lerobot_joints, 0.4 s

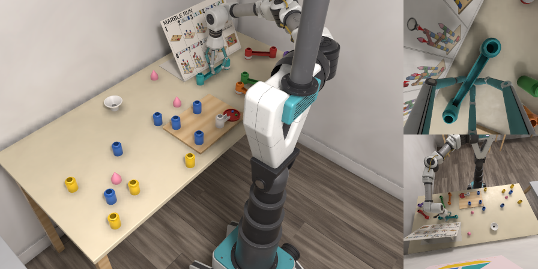R joints 85 49 -115 46 -72 66 -1, 634 -473 786, 0 0 -100, -100 8 0, 17, tips 0 -19 200, 8 10 197, -7 10 198. Torso joints 375. Base. Camera -320 688 1873, 47 -52 -71, -75 -67 0
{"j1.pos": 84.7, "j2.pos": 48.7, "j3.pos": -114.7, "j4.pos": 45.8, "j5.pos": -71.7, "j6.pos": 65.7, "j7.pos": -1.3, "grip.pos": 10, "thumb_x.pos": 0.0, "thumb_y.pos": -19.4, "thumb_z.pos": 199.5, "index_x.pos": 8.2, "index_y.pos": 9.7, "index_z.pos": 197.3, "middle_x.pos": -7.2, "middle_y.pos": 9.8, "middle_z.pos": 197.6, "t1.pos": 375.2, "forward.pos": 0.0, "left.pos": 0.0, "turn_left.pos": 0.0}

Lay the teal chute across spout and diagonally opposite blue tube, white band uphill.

{"j1.pos": 91.0, "j2.pos": 52.9, "j3.pos": -114.7, "j4.pos": 57.7, "j5.pos": -76.4, "j6.pos": 68.8, "j7.pos": -8.2, "grip.pos": 1, "thumb_x.pos": 0.0, "thumb_y.pos": -0.3, "thumb_z.pos": 193.5, "index_x.pos": 2.3, "index_y.pos": -5.7, "index_z.pos": 192.2, "middle_x.pos": -1.5, "middle_y.pos": -7.5, "middle_z.pos": 192.6, "t1.pos": 375.2, "forward.pos": 0.0, "left.pos": 0.1, "turn_left.pos": 0.0}
